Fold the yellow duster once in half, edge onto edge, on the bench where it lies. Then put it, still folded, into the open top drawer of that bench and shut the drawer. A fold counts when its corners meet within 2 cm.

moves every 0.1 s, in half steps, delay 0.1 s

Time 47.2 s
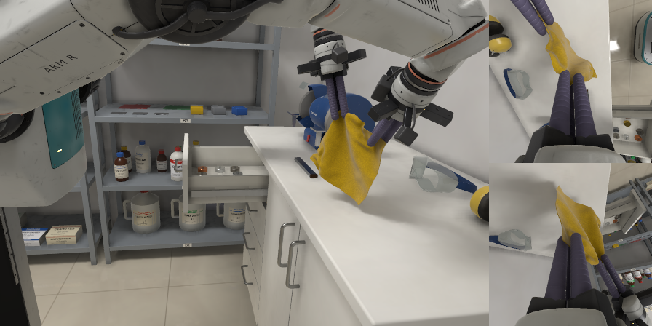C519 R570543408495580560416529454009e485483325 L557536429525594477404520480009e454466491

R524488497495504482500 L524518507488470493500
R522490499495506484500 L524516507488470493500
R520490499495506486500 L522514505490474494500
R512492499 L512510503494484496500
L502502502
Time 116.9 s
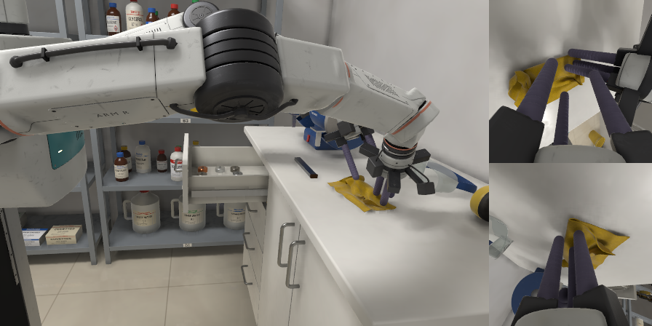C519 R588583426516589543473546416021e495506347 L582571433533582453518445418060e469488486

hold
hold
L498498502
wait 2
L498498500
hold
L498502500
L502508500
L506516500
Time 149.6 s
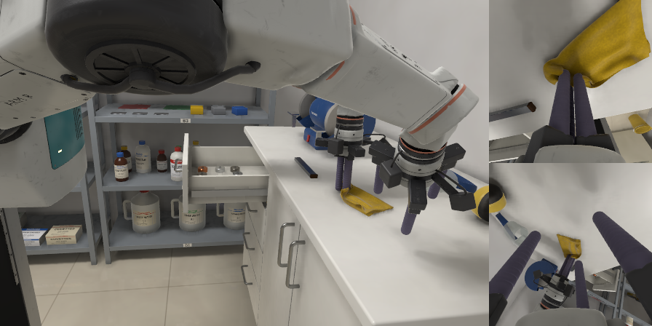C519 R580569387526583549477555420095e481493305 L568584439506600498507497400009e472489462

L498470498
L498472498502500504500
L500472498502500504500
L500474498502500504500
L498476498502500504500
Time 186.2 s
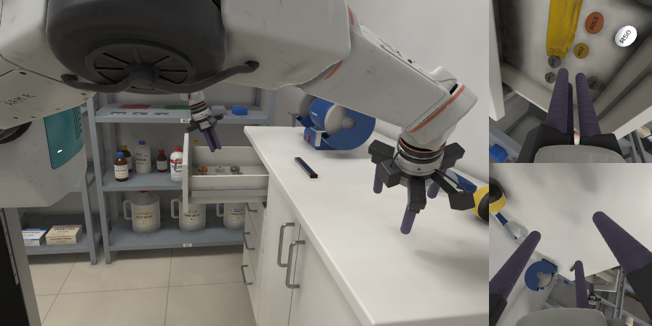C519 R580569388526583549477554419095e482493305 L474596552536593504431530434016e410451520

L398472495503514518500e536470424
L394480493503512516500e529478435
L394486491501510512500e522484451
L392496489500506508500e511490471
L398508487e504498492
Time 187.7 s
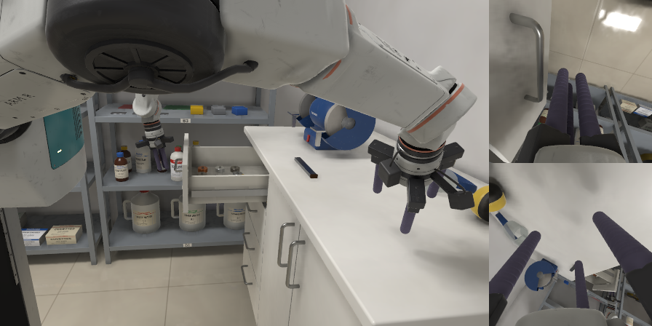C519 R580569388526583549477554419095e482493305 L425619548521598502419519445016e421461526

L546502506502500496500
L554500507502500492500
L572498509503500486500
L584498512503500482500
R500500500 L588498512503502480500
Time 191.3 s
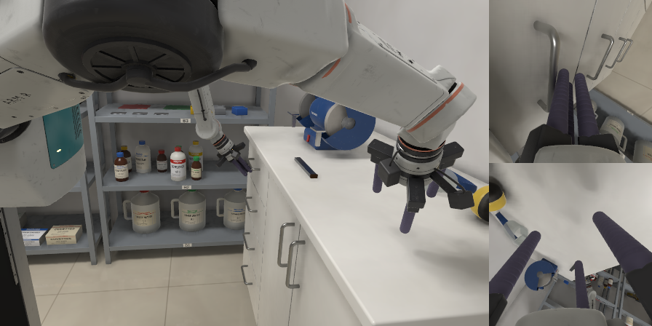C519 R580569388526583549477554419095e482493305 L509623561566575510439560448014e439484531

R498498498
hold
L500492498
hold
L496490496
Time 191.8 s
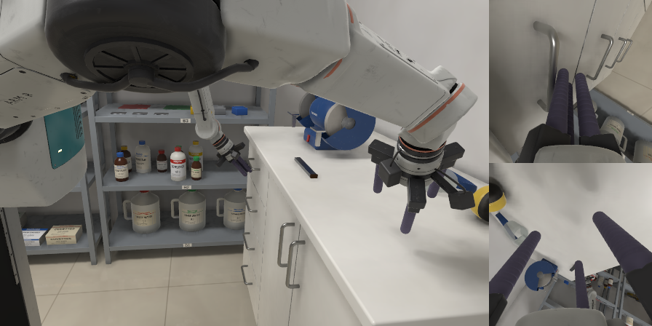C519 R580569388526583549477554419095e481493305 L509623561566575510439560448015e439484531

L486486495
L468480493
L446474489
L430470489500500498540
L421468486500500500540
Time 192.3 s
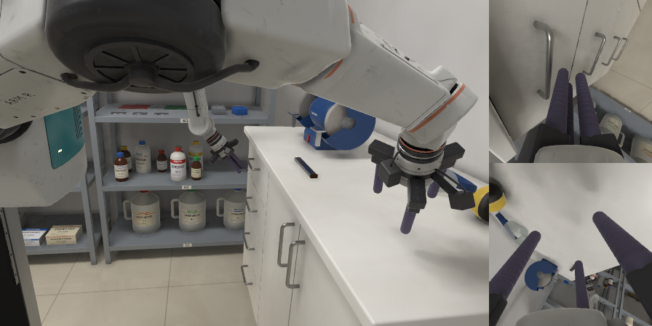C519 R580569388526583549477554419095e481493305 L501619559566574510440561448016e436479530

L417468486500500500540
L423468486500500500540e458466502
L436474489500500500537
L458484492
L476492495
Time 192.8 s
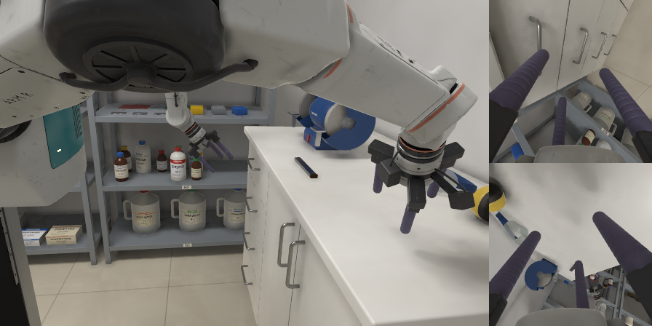C519 R580569388526583549477554419095e482493305 L481611557567574510440561448093e425469530

L490494498
hold
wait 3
L498498500
L498500500
hold
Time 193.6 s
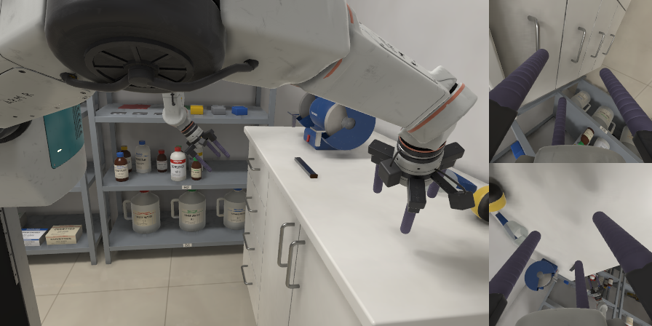C519 R580569388526583549477554419095e482493305 L479610556566574510440561448093e424467530

hold
hold
hold
hold
hold
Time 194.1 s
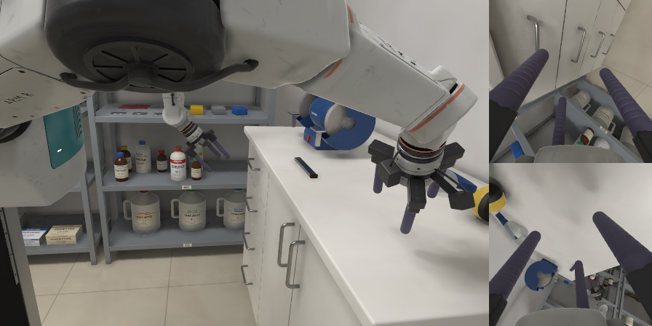C519 R580569388526583549477554419095e482493305 L479610556566574510440561448093e424468530

hold
hold
hold
hold
hold
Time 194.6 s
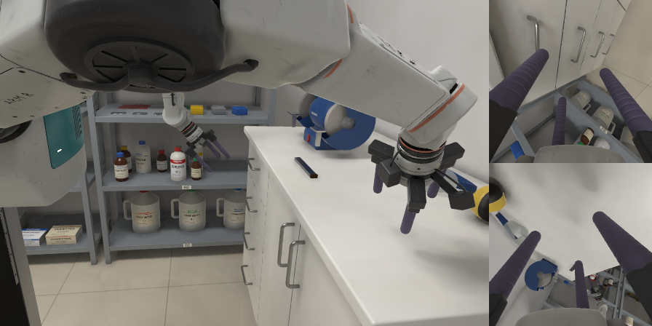C519 R580569388526583549477554419095e482493305 L479610556566574510440561448093e424468530

done
